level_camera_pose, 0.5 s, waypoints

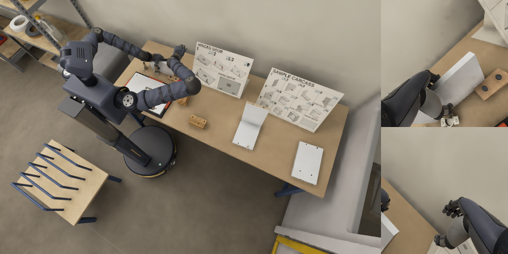R -194 1043 1020, 10 89 45, 19 -46 87, 57, tips 15 10 124, 21 83 125, 4 83 125, -13 83 122, -28 85 109. L -376 1199 1081, 0 100 0, -59 0 -81, 38, tips 15 -20 124, 21 -73 125, 4 -73 125, -12 -73 122, -28 -74 109. Base. Camera 1282, -10 91 40, 99 11 0
R452761505510589545519454587057t500500500i500500500m500500500r500500500l500500500 L406800520500600500441500419038t500500500i500500500m500500500r500500500l500500500 B500500500

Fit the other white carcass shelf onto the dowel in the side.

Rr500501500l500501500 L406800520500600500441500419025t500493500i500508500m500508500r500512499l500511500
